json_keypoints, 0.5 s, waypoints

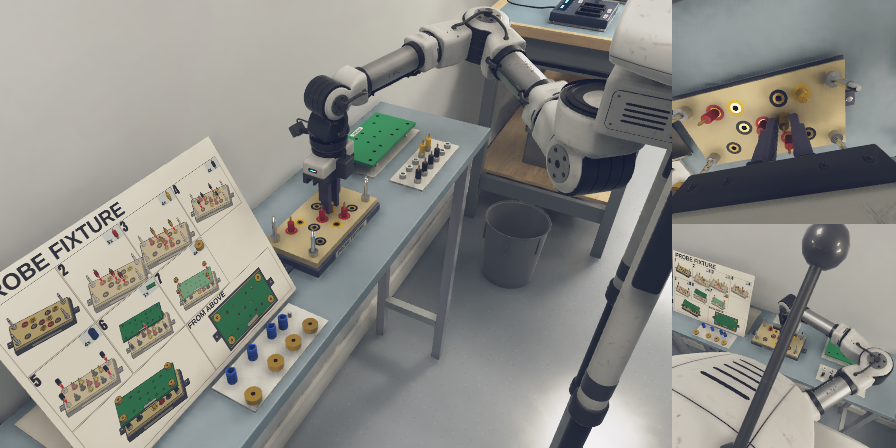R 666 94 45, 0 0 -100, 0 -100 0, 18. Base. Camera 176 874 710, 41 -67 -61, -86 -51 -1
{"arm": {"points": [665.5, 93.8, 165.3, 665.6, 113.0, 45.3, 665.8, 74.5, 45.3]}, "base": [0.0, 0.0, 0.000]}

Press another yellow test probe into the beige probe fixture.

{"arm": {"points": [665.4, 92.9, 189.6, 665.5, 112.1, 69.6, 665.7, 73.6, 69.7]}, "base": [-0.1, 0.2, 0.000]}
